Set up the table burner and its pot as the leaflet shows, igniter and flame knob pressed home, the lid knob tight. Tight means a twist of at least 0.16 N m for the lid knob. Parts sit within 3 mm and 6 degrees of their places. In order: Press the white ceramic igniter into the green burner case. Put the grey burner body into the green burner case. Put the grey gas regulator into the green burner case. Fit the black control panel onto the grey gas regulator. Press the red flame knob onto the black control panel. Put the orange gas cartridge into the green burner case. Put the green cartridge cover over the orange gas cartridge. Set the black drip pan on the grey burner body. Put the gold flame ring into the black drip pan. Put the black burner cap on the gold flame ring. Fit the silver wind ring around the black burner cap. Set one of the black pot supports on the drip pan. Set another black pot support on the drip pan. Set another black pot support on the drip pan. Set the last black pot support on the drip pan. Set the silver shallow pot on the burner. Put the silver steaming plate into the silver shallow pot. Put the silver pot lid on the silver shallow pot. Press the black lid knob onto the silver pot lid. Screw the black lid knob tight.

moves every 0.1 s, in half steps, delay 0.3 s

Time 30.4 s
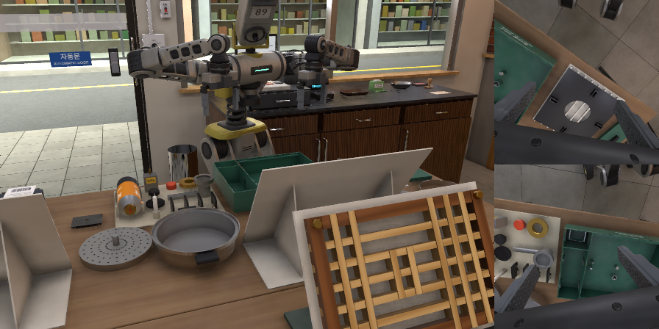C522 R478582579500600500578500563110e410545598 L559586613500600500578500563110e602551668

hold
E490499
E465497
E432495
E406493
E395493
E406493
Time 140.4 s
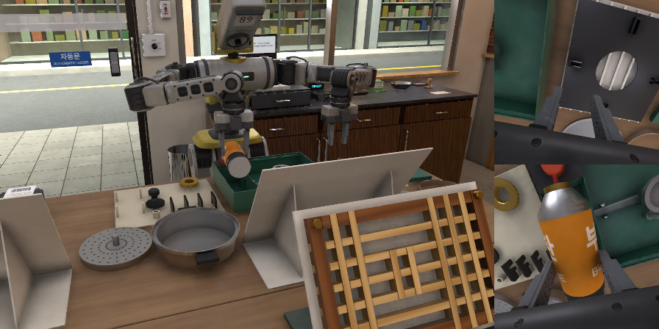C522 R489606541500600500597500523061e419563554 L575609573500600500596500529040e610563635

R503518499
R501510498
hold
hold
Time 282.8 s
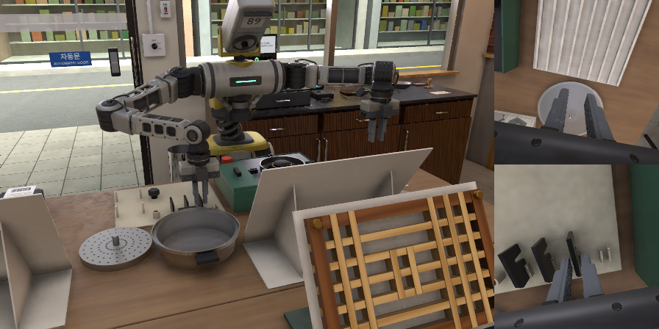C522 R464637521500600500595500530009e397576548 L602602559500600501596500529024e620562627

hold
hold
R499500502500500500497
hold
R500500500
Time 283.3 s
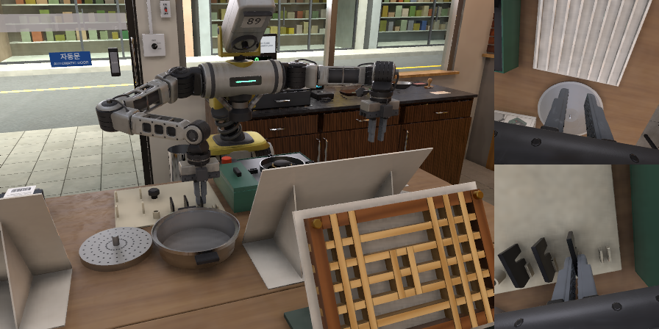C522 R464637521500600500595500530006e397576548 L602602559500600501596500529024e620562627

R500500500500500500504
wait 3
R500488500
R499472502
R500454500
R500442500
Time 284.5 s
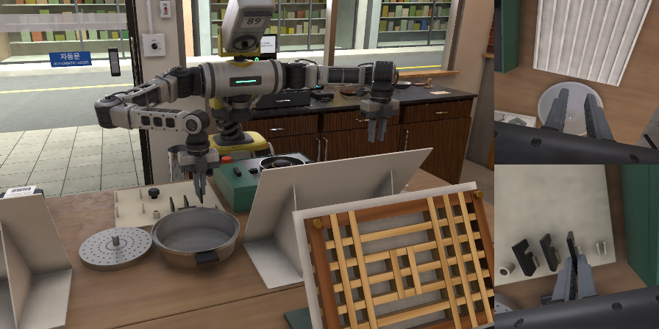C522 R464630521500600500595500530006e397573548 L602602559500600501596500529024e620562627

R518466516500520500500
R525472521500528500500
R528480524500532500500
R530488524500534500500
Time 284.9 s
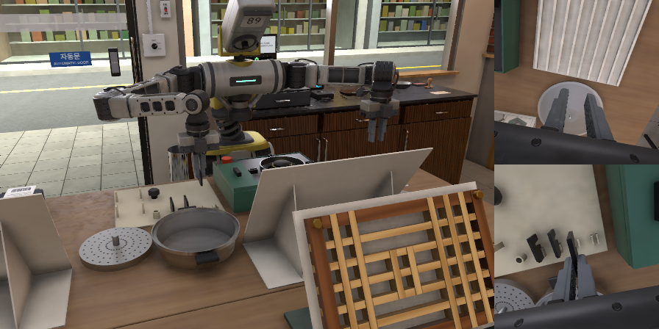C522 R464616522500600500596500527006e397568547 L602602559500600501596500529024e620562627

R528490524500534500500
R527490521500534500500
R528490524500534500500
R529490526501532498500
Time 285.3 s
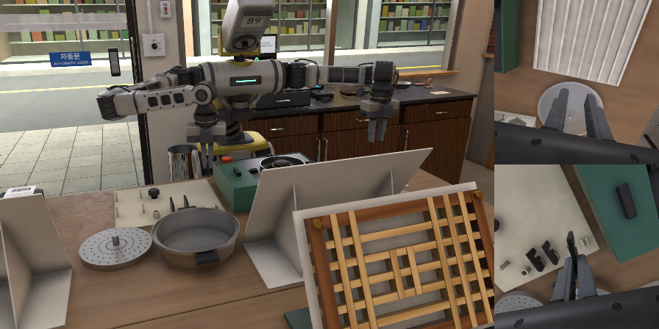C522 R470611527500600500600500503006e401567544 L602602559500600501596500529024e620562627

R529490526501532498500
R529492526500534500500
R530492524500534500500
R531492521500532500500e530490486
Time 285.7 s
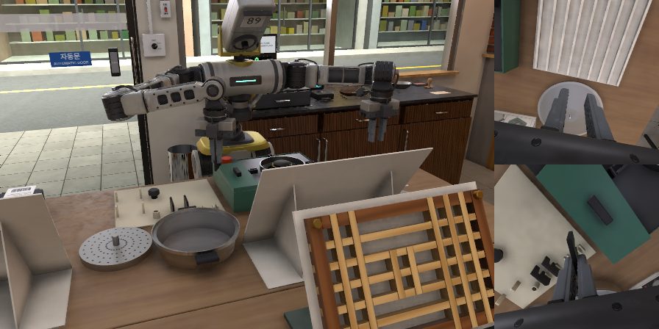C522 R477608532500600500597500477006e406567541 L602602558500600501596500529024e620562627

R531494522500532500500
R532496525500534500500
R532498525503534499500
R533498523501534498500
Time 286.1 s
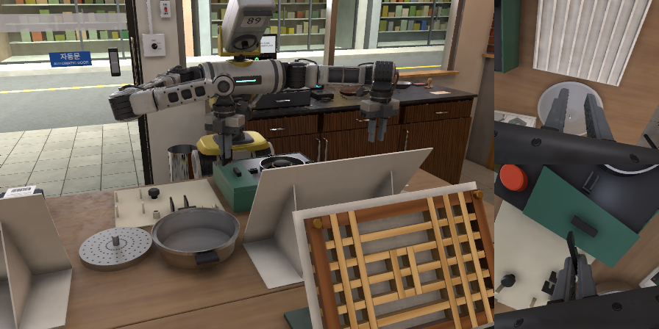C522 R483607537500600500589500454006e412566538 L602602558500600501596500529024e620561627

R533498523500534500500
R532498525500532500500
R532500525500532500500
R534502526500534500500
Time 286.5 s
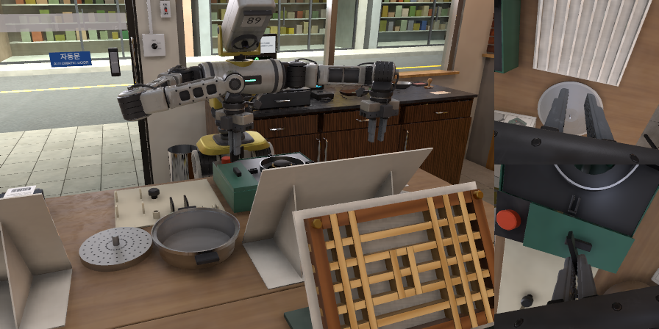C522 R490606543500600500574500433006e420565536 L602602558500600501596500529024e620561627

R540504527500534500500
R541506528501534498500
R534512526501532498500
R525520521500530500500
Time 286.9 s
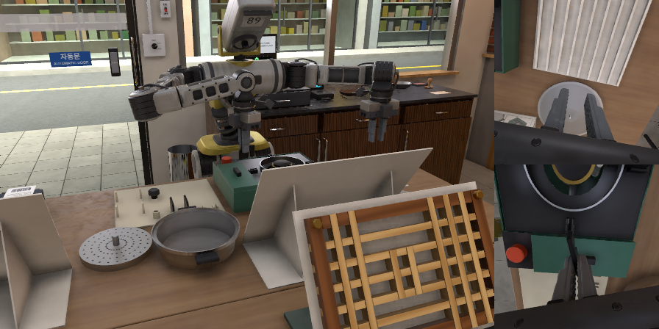C522 R497606548500600500555500416006e428565534 L602602559500600501596500529024e620561627

R513526511500518500500
R505528504500506500500
R499526502
R499518502
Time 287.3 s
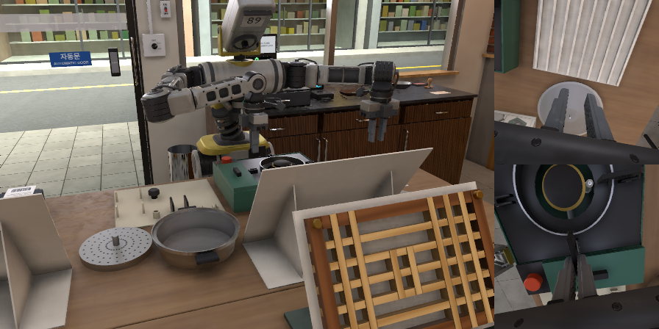C522 R504608553500600500535500406006e437566533 L602602559500600501596500529024e620561627

R500510500
hold
hold
hold
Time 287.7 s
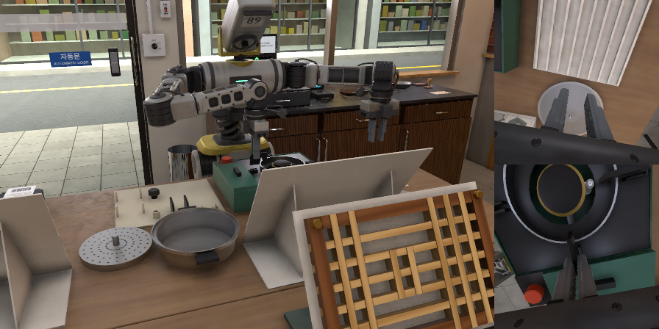C522 R505614554500600500530500405006e437569533 L602602558500600501596500529024e620561627

R500500500
R500502500
R500504500
R500504500
R502504501
R504504501
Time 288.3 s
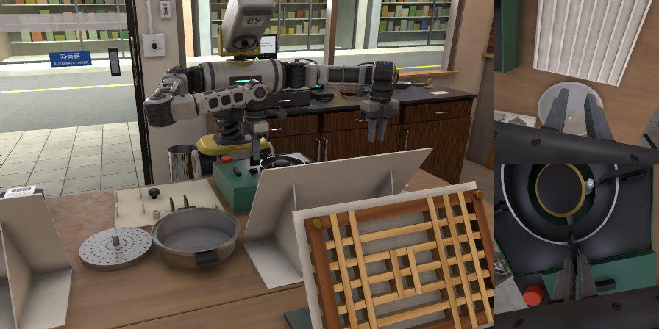C522 R505615554500600500530500405006e437570533 L602602559500600501596500529024e620561627

R504506501
R502506501
R500506500
R500506500
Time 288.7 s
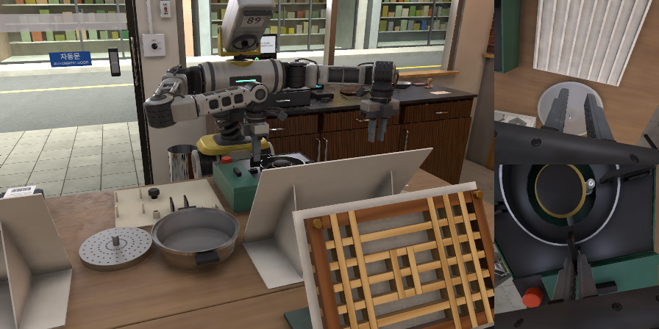C522 R506616554500600500530500405006e438570533 L602602559500600501596500529024e620561627

R500506500
R500506500
R500506500
R498506499
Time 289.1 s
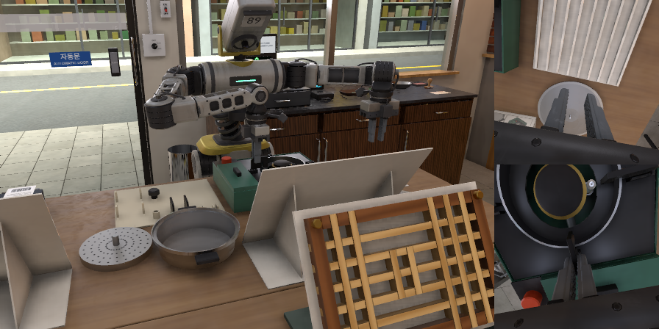C522 R506618554500600500530500405006e438571533 L602602559500600501596500529024e620561627

R498506499
R499504502
R501504503
R502506501
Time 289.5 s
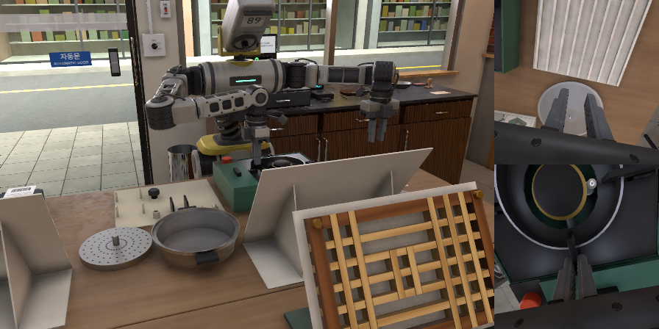C522 R506619554500600500530500405006e437572533 L602602559500600501596500529024e620561627

R501506498
R501506498
R500504500
R500504500
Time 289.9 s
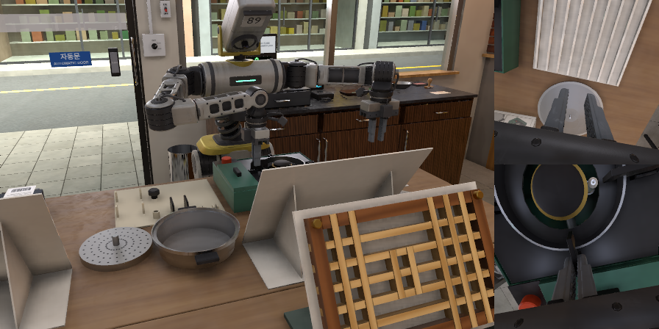C522 R506620555500600500530500405006e437572533 L602602558500600501596500529024e620561627

R500506500
R500500500
hold
hold
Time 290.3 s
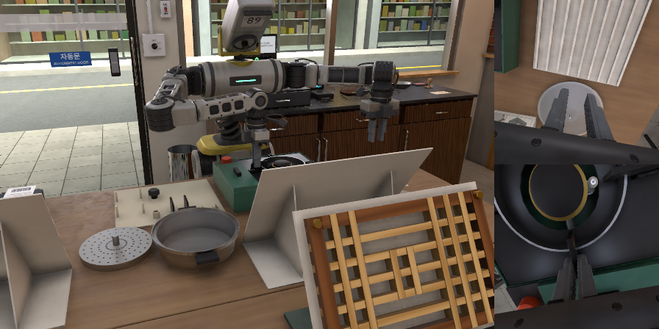C522 R506621554500600500530500405006e437573533 L602602559500600501596500529024e620561627

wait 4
R497500501
hold
hold
R498498499
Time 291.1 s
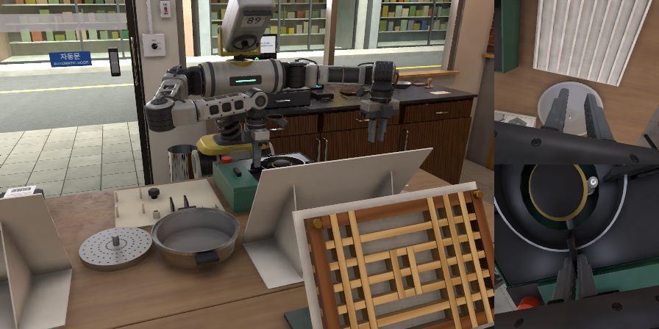C522 R506621554500600500530500405006e437573533 L602602559500600501596500529024e620561627

hold
R498498499
R498500499
hold
R498500499
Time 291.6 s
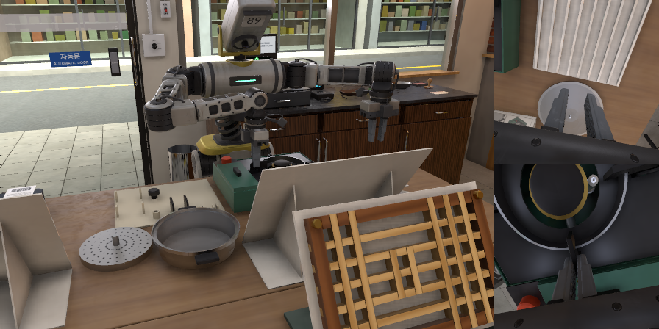C522 R506621555500600500530500405006e437573533 L602602558500600501596500529024e620561627

hold
hold
R498500499
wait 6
R498500499500500500515
R498500499500500500513
hold
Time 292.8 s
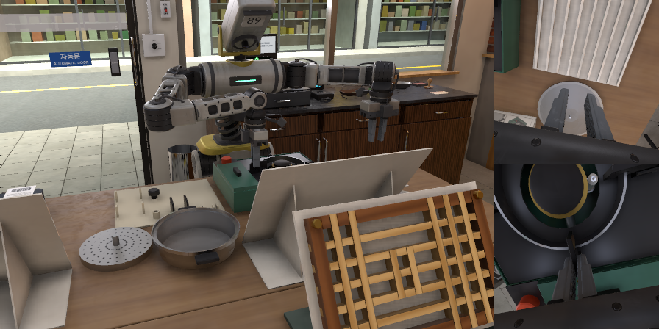C522 R505621554500600500530500405006e436573533 L602602559500600501596500529024e620561627

hold
hold
hold
hold
hold
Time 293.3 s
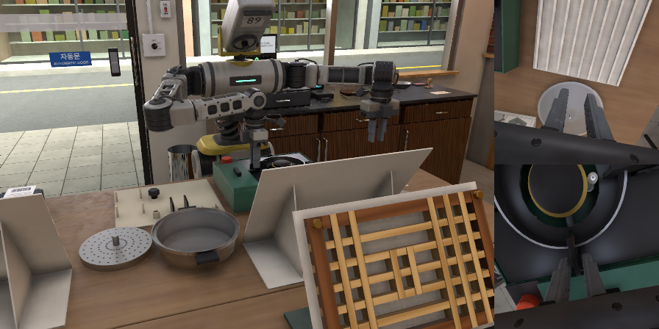C522 R505621554500600500530500405019e436573533 L602602559500600501596500529024e620561627

R501488498
R501474496
R499466497500498500500
R492464498499496502500
R480468489499484502500
R470474482500472500500
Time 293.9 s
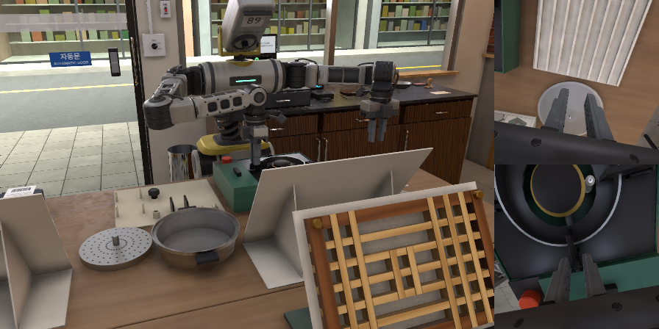C522 R505617554500600500530500405019e436571533 L602602559500600501596500529024e620561627

R462482475500466500500
R459486470500464500500
R458490468500466500500
R460492468500466500500
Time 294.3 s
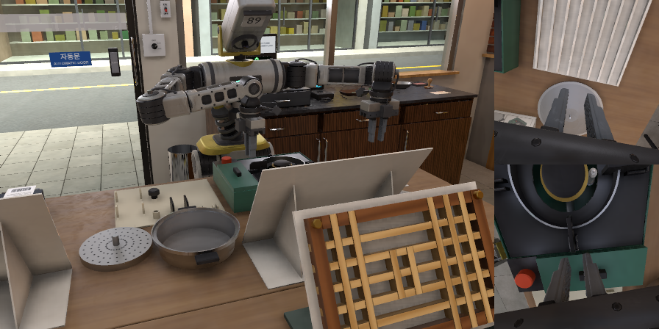C522 R501611552500600500541500409019e433568533 L602602559500600501596500529024e620561627

R459494470500466500500
R459496472501466503500
R458496474499466502500
R459496472500464500500
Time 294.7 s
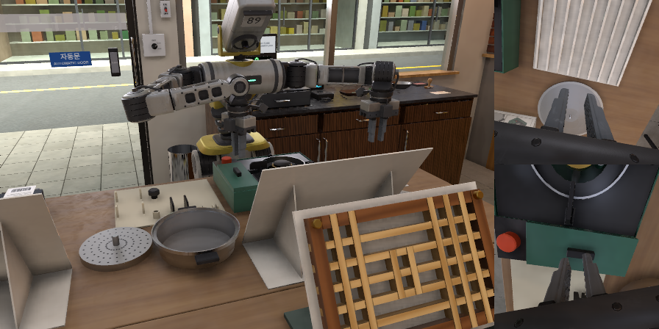C522 R491609544500600500566499425019e422566535 L602602559500600501596500529024e620561627

R460498473500464500500
R462498473500466500505
R460498475499466502500
R458500474499466502500
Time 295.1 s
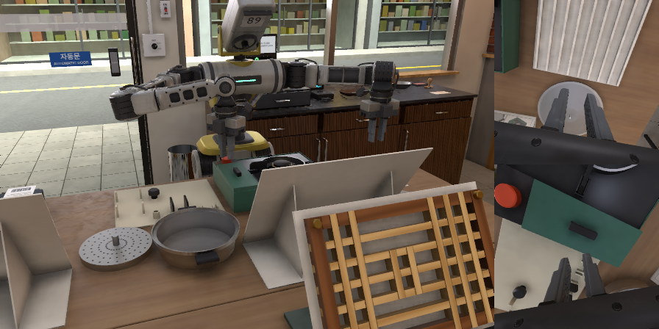C522 R482608538500600500584500445019e412566538 L602602559500600501596500529024e620561627

R460502473500466500497
R463502471500466500500
R463502471500464500500
R463500471500464500500
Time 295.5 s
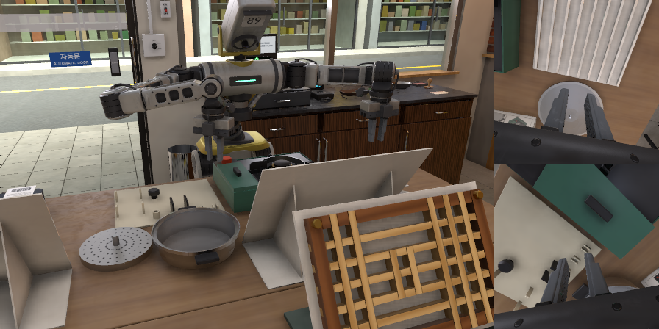C522 R473608532500600500595500468022e404566542 L602602559500600501596500529024e620561627

R463500471500466500500
R463502471499466502500
R462508473499466502500
R462514473500466500500
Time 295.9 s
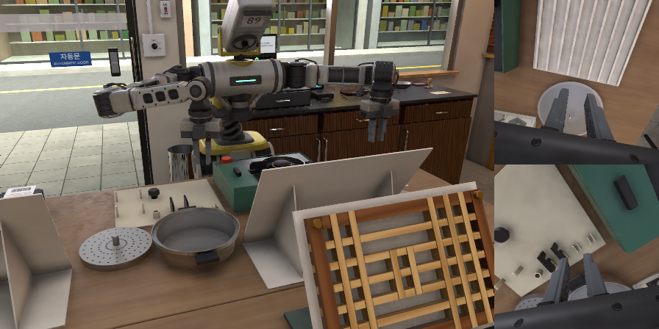C522 R466608527500600500600500492021e398566546 L602602559500600501596500529024e620561627

R467520477500468500500
R473528481500474500500
R481542486500484500500
R490552491
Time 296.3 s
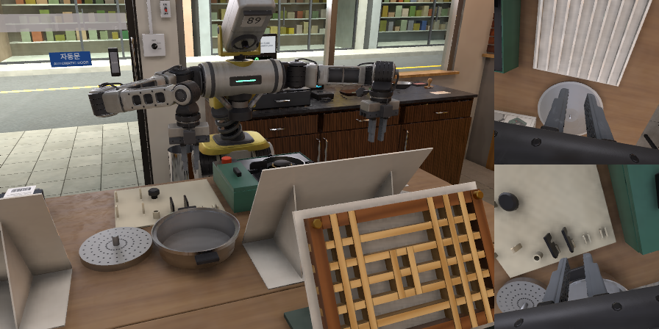C522 R457610520500600500598500520021e393566550 L602602559500600501596500529024e620561627

R495556496
R497554501
R499540502
R500524500
